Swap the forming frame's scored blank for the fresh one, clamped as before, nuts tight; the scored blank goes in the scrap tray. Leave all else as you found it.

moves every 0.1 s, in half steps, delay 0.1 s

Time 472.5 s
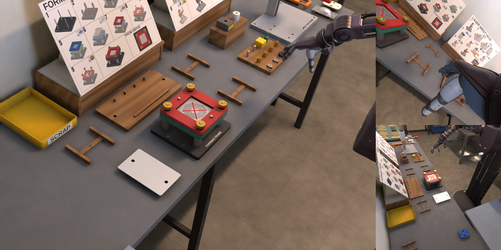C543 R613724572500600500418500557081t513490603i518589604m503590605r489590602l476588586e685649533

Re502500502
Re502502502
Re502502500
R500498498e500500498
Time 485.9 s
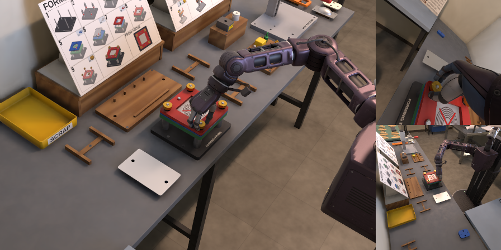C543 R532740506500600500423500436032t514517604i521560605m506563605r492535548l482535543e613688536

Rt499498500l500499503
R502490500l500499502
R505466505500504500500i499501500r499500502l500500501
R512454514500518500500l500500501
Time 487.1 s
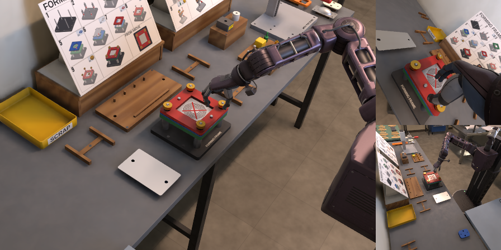C543 R545734524500600499407500538039t513514604i519564605m506565605r492534555l482533549e628673539

R530506544502586500500e489494495
R523516535502570500500e483500496
R515534520502540498500
R507542507500514498500
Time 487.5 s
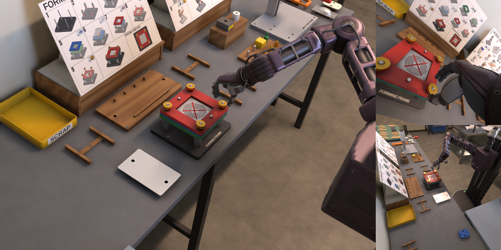C543 R550737532500600500435500576039t513514604i519564605m506565605r492534555l482533550e626673538

R502528500
hold
hold
hold
Rt500503500i500498500m500496500
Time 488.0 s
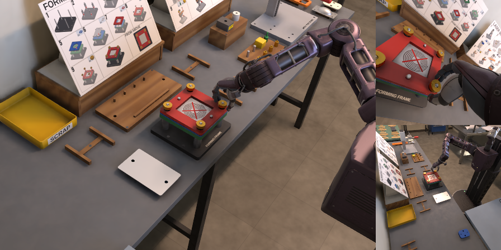C543 R550741532500600500435500576039t513514604i519564605m506565605r492534555l482533550e625675539

Rt500507500i500494500m500494500
Rt500512498i500495500m500495499r500500499l500500499
Rt500504500m500495500r500501500l500500501
Rt500502500i500497500m500495500r500500501l500500501
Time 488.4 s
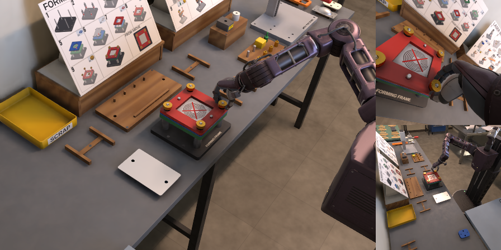C543 R550741532500600500435500576025t513521604i519559605m506559605r492534555l482533549e625675539

Rt500496501i500497501r500500501
Ri500497500m500501500
Rt500501500i500499500m500499500
Rt501516496i500494498m499493497r500500498l500500498
Rt503529490i499488496m499486494r500500497
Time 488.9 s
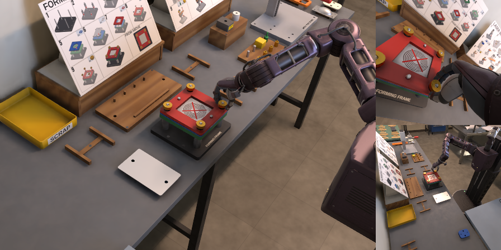C543 R550741532500600500435500576025t513520604i520557605m506557605r492534556l482533550e625675539

Rt504534485i498483494m499483492
Rt504532485r500500498l501500498
R500498498500498500500t505532485i497482494m500482493r500500498
R500498498500470500500r500500498l501500498
R499500496500432500500m499482492r500500498l500500498
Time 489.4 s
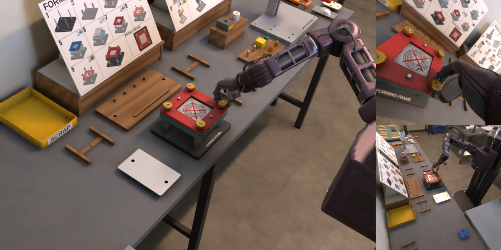C543 R550741532500600500434500575019t512524604i519556605m506555605r492534552l483533547e627676539

R499500496500406500500t504531486i499484494m498484492r500500498l500500498e554506513
R501500494500398500500t502527489i499486495m498486494r500500498l500500498
R501500494500404500500t500524491i499486496m499488495r500500498
R499500494500412500500t500522492i499487496r500501498l500501498
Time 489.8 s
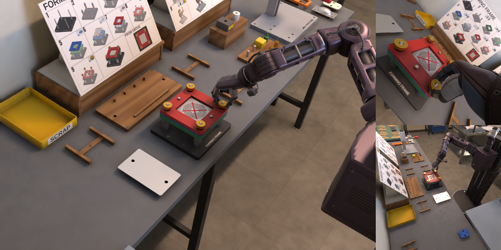C543 R550741532501600500402501522019t514524604i519557605m506554605r492533550l482533545e636677541

R499500494500414500500m499489495e506552511
R501500494500410500500t501521492i499488496
R501500496498420500500t502521493i498490497m500490496r500501499l500501499
R501500494498450502500t502523491i498488496m500488495
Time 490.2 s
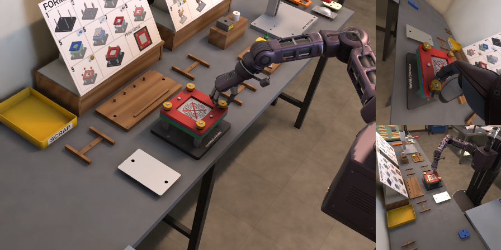C543 R550741532501600501407501463020t512523604i520556605m504555605r492534548l482534543e635686543

Rt504530487i498484495m500485494
R503500495500496500500t504532485i498484494m499485493r499501499
Rt505534485i498482494m499483493
Rt504532486i497483494
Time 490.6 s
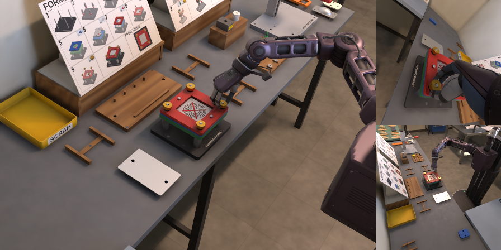C543 R550741532500600500414500450019t512524604i520556605m504554605r492536547l482535543e634688543

Rt503521493i499492498m501492497l501500500
R501500496t500500499i501511501m501509500
Ri501515501m501511501
Ri500515501m501512501
